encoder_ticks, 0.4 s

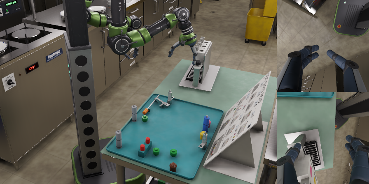R joints -4 -9 122 -20 -92 -140, 408 -221 1073, -15 12 -98, -74 64 19, 119, tips 0 -69 146, 12 68 147, -12 68 147. L joints 2 -27 109 0 -110 0, 248 225 912, 20 1 -98, -98 -4 -20, 20, tips 0 19 145, 12 -18 147, -12 -18 147. Torso joints 841. Base. Camera -264 -1610 1772, 25 82 -51, 96 -29 0
2004,1951,3432,1818,1003,452,119,0,-69,146,12,68,147,-12,68,147,2070,1738,3284,2049,794,2052,20,0,19,145,12,-18,147,-12,-18,147,841,0,0,2048

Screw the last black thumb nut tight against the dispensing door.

1996,2005,3376,1829,1010,448,119,0,-68,146,12,68,146,-12,67,147,2067,1737,3285,2050,794,2057,21,0,19,145,12,-18,147,-12,-18,147,841,0,1,2049
